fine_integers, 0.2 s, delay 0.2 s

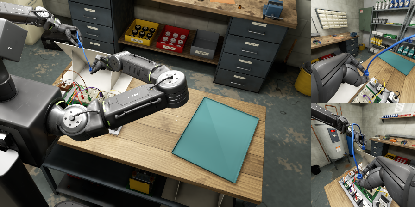R 440 -61 409, -29 61 -74, 90 43 0, 2, tips 13 29 105, 14 50 105, 6 38 55, -9 35 48, -18 35 44. L 590 82 412, -31 -59 -74, -88 47 0, 1, tips 12 -30 104, 13 -50 105, 6 -37 54, -8 -36 48, -19 -35 44. Base. Camera -358 -559 1214, 65 17 -74, 30 -95 5
43995,-6050,40927,-13189,-20908,-5089,187,1285,2921,10463,1356,4959,10491,572,3777,5471,-882,3539,4819,-1805,3477,4378,58991,8186,41178,12763,-21126,4887,121,1215,-2980,10417,1321,-5004,10500,553,-3717,5437,-810,-3565,4812,-1857,-3455,4377,0,0,0

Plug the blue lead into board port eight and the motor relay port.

44030,-5911,40923,-13196,-20912,-5080,0,1385,3621,10263,1437,4392,10308,570,3778,5427,-894,3534,4815,-1764,3481,4388,59030,8330,41152,12763,-21124,4891,0,1358,-3524,10291,1359,-4490,10382,548,-3724,5415,-825,-3584,4758,-1838,-3454,4389,0,0,0
